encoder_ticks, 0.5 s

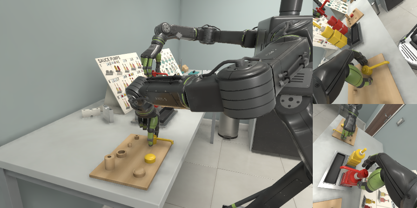R joints 93 34 -87 84 107 -61 -26, 537 -64 198, 0 0 -100, 31 95 0, 46, tips 15 16 124, 24 77 125, 7 77 125, -10 40 64, -21 39 58. L joints 62 63 -76 96 109 -59 -62, 440 250 28, 0 0 -100, -13 99 0, 48, tips 15 -15 125, 23 -78 126, 6 -78 125, -10 -40 66, -21 -39 60. Torso joints 454. Base. Camera 232 896 372, 27 -91 -31, -96 -29 0
3111,2435,1055,3002,3270,1356,1758,46,15,16,124,24,77,125,7,77,125,-10,40,64,-21,39,58,2754,2763,1181,3138,3284,1380,1346,48,15,-15,125,23,-78,126,6,-78,125,-10,-40,66,-21,-39,60,454,0,0,2048

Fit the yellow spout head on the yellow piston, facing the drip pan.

3111,2435,1055,3002,3270,1356,1758,48,15,15,125,24,78,125,7,78,125,-10,40,66,-21,39,58,2754,2767,1182,3141,3285,1380,1345,34,15,-21,125,23,-72,125,6,-73,124,-10,-41,66,-21,-40,60,454,0,0,2048
